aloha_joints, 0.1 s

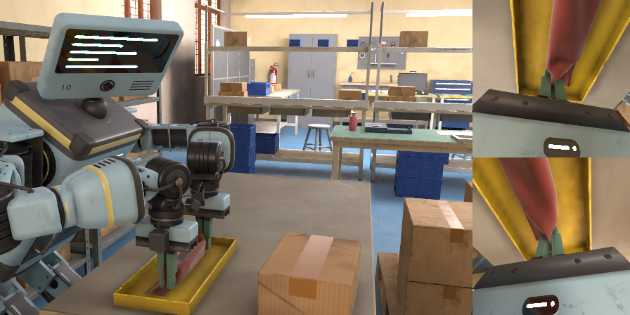R joints 120 61 -80 114 91 -97 -35, 479 -304 28, -1 0 -100, 100 -4 -1, 4. L joints 129 -3 -90 79 94 -91 -11, 486 -95 28, 0 1 -100, -100 5 0, 4. Torso joints 277. Base. Camera 829 -1128 449, -25 95 -19, 97 25 1
[2.244, -0.053, -1.572, 1.385, 1.633, -1.585, -0.184, 0.04, 2.098, 1.066, -1.393, 1.992, 1.581, -1.685, -0.605, 0.04, 0.277, 0.000, 0.000, 0.000]

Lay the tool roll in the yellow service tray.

[2.226, -0.058, -1.583, 1.352, 1.615, -1.572, -0.212, 0.00, 2.079, 1.049, -1.401, 1.957, 1.555, -1.666, -0.624, 0.05, 0.277, 0.000, 0.000, 0.000]
